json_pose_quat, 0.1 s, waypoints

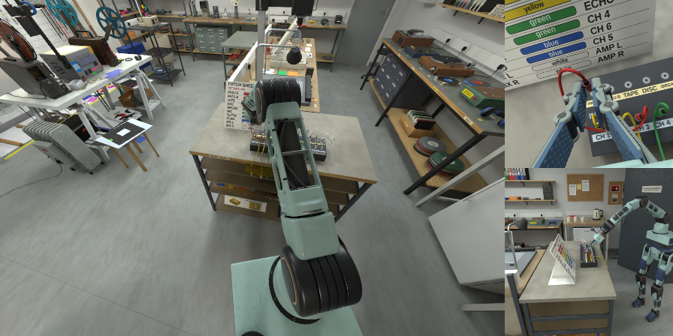R 828 -43 1013, 59 -23 -77, -36 -93 0, 10. Base. Camera -3 123 1593, 64 -10 -76, -16 -99 0
{"arm": {"position": [0.828, -0.043, 1.013], "rotation": [0.061, 0.925, -0.173, 0.332], "gripper": 0.010}, "base": [0.000, 0.000, 0.000]}

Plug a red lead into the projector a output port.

{"arm": {"position": [0.839, -0.045, 0.957], "rotation": [0.061, 0.924, -0.171, 0.336], "gripper": 0.000}}
